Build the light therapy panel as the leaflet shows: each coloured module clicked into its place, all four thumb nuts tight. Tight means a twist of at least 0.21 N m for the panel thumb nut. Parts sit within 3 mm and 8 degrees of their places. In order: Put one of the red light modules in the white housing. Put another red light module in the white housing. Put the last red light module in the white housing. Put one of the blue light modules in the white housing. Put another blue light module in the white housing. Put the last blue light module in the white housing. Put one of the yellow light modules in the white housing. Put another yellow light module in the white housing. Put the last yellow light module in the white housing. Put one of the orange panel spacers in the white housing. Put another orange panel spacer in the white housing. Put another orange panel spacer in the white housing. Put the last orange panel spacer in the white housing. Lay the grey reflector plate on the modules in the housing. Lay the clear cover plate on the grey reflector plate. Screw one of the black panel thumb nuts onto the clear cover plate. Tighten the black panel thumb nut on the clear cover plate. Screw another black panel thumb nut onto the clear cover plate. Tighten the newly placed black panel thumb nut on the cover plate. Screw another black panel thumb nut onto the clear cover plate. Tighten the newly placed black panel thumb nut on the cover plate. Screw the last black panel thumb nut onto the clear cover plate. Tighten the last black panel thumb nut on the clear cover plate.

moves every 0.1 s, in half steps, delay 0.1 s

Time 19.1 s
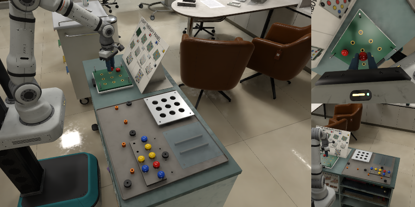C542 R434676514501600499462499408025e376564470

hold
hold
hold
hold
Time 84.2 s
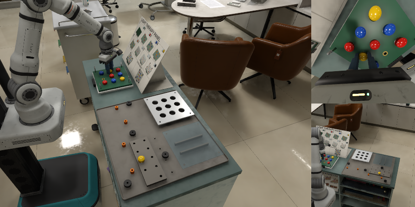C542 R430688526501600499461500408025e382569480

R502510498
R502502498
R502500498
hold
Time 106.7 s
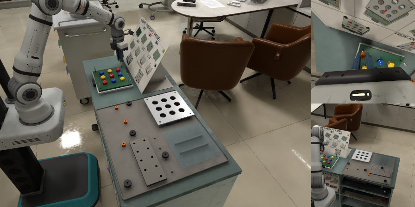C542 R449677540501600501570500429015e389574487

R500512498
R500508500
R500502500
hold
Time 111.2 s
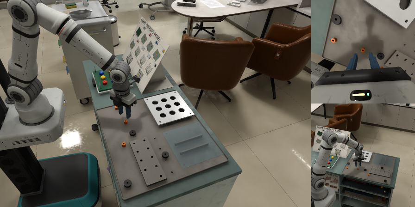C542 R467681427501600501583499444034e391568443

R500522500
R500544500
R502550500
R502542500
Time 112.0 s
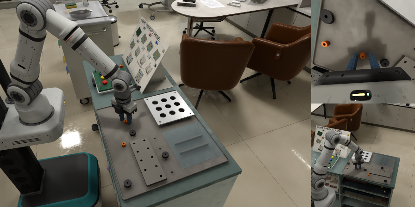C542 R468692427501600501583499444034e398571442

hold
R500500500500500500466
hold
hold
hold
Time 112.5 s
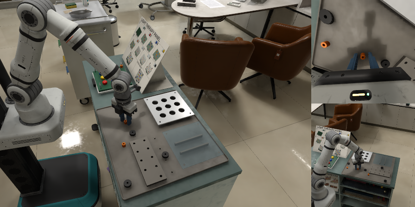C542 R468693427501600501583499444022e398571442

hold
hold
hold
hold
R500486500
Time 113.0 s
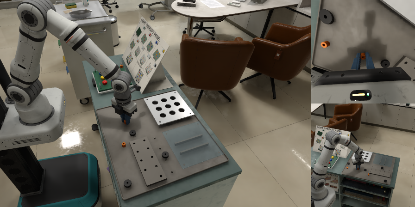C542 R468693427501600501583499444015e398571442

R500462500
R496434504
R491410511
R482412532500498502500
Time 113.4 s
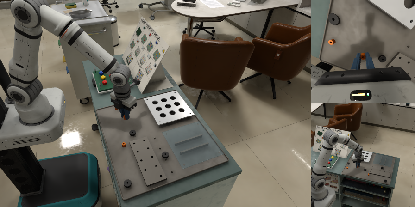C542 R467682428501600501583499444015e393569443

R467436560500496502500
R455466582500494500500
R448486591500494500500
R444498591502494502500
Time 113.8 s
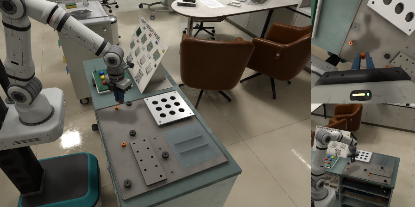C542 R460670442502600500585499447015e379563448

R447504593502494502500
R449504597
R447504599502496500500
R447504597502494500500
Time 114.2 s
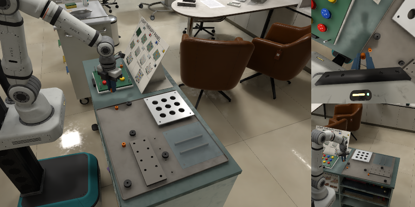C542 R448671463501600500586499450015e370561453

R449502593502494502500
R451500592502494502500
R451500592500494500500
R449498597500494500500
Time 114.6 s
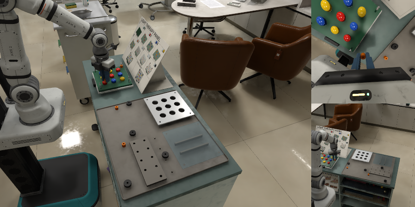C542 R437671483501600500589499454015e364560455

R448498603502494502500
R446498603502496502500
R445498599502496502500
R445500595502494502500
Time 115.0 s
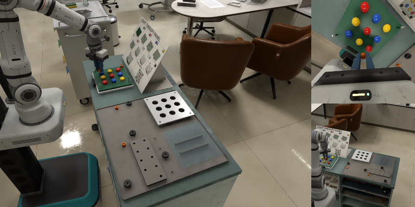C542 R426670505501600500590499457015e363560459

R447502593502494502500
R454502584502496500500
R463502565502496500500
R479500541
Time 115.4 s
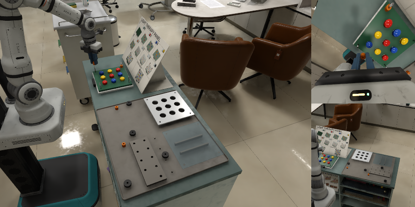C542 R414670524501600501592499461015e363561466

R492500519
hold
hold
hold
R502516502
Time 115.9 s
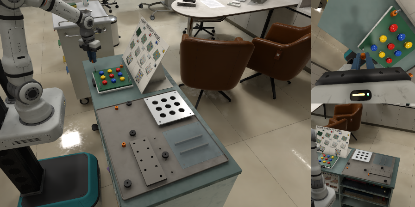C542 R413670527501600501592500461015e363561467

R504532502
R502532502
R500522500
R500514500
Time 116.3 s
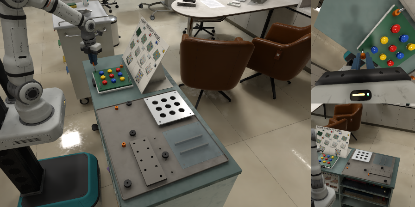C542 R414676527501600501592500461015e366562470

R500510502
R500512502
R500512500
R500508500
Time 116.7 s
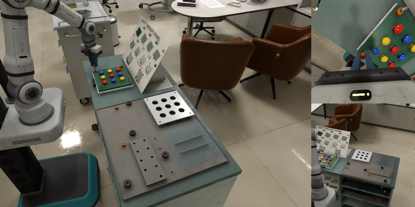C542 R414678527501600501592500461015e367563471

hold
hold
R500516498
R500530498
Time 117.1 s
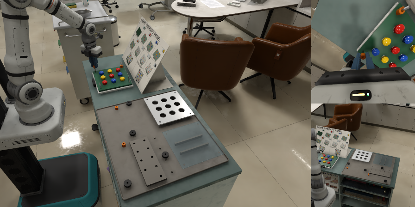C542 R414680527501600501592500461015e368563473

R500532500
R500528498
R500520498
R500512500
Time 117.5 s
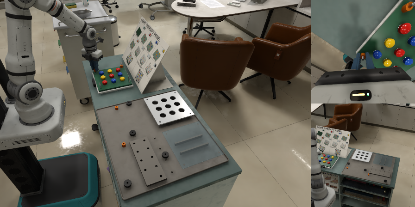C542 R414686527501600501592500461015e370564475

R500506500
R500504500500500500519
hold
hold
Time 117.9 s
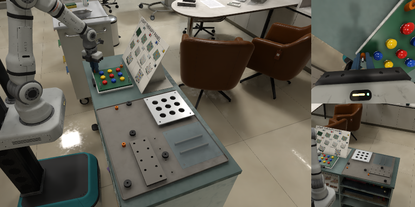C542 R414688527501600501592500461015e370565476

hold
hold
hold
R500496500
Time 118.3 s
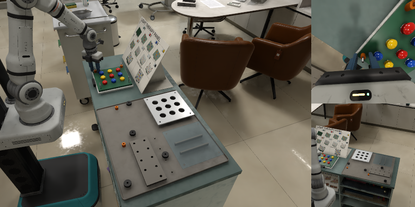C542 R414688527501600501592500461034e371565476

R500476500
R502452498
R510436485500502500500
R520434467498506500500
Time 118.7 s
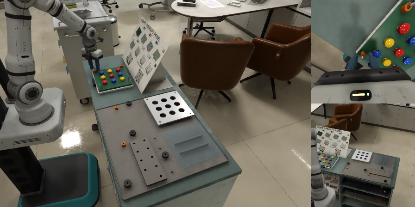C542 R414681527501600501592500461034e367563471

R533456442498514500500
R543484420500518500500
R546500410500520500500
R545504408500520500500
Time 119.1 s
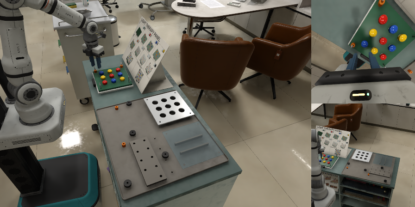C542 R420673515501600501588500453034e364561464

R548506410498520500500
R550508413498520500500
R548512414498520498500
R548514410498520498500
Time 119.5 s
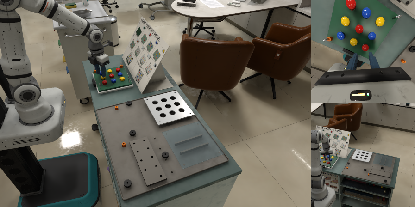C542 R430674495500600501580501440034e365561459

R550512410500520500500
R552508411500520500500
R550506411498520498500
R546504412498522498500
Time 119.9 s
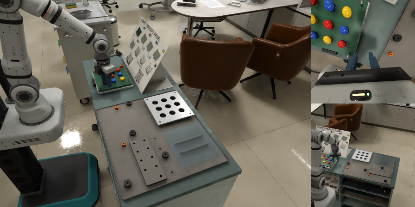C542 R440677476500600502570501429034e369561456

R546506412498520500500
R544508416498518500500
R535518435498514498500
R521524459498510498500
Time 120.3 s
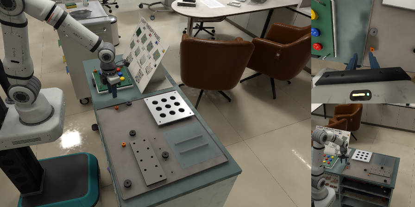C542 R449678457500600501559501419034e375562453

R510518481
hold
hold
hold
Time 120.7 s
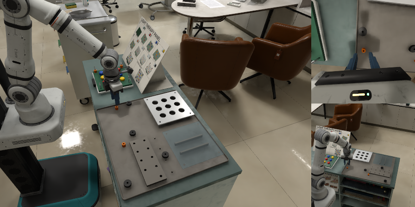C542 R452681451501600500555500417034e380563452

R502522498
R504544496
R504548498
R504540500
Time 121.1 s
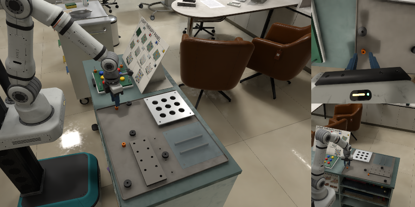C542 R452686451501600500555500417034e383565452

R502528500
R500518498
hold
hold
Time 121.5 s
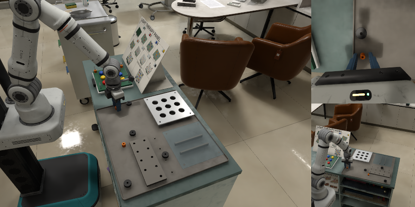C542 R453693451501600500555500417034e388566452

R500500500500500500466
hold
hold
hold
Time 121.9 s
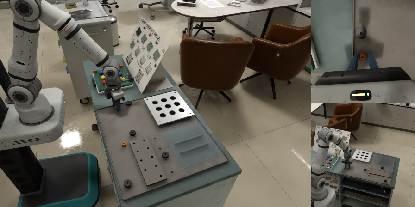C542 R453693451501600500555500417024e388567452

hold
hold
R500496500
R500474500
